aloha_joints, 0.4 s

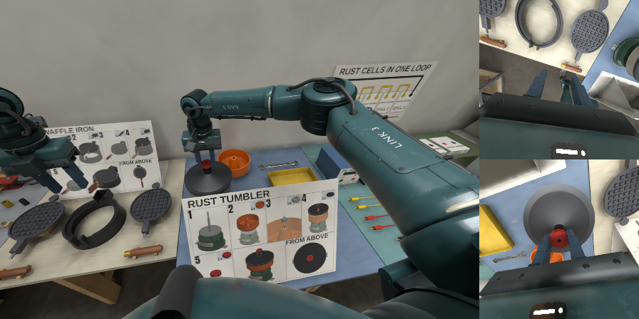R joints 96 9 -105 64 -79 80 -118, 553 -33 225, 1 0 -100, 15 99 0, 31. L joints 119 51 -123 93 -73 80 35, 493 303 290, 1 0 -100, -1 -100 0, 46. Torso joints 459. Base. Head -16 41. Camera 110 -23 615, 73 -21 -66, -27 -96 0
[2.072, 0.885, -2.144, 1.617, -1.267, 1.388, 0.607, 0.42, 1.673, 0.155, -1.832, 1.110, -1.375, 1.395, -2.061, 0.28, 0.459, 0.000, 0.000, 0.000, -0.278, 0.715]

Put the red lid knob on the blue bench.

[2.072, 0.885, -2.144, 1.617, -1.267, 1.387, 0.608, 0.42, 1.657, 0.159, -1.797, 1.112, -1.407, 1.419, -2.653, 0.00, 0.459, 0.000, 0.000, 0.000, -0.278, 0.713]
